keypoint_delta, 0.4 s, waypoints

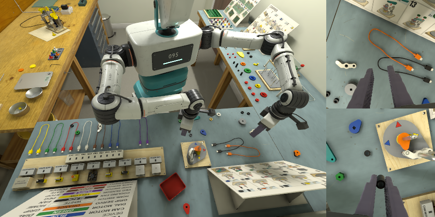R 124 676 347, 0 100 0, -31 0 -95, 17. L 476 649 333, 0 100 0, -78 0 -62, 29. Base. Camera 782, 2 81 59, 100 -2 0

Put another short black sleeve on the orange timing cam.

R524447425503499478497499520 L545530588505499497496499507 B499500500
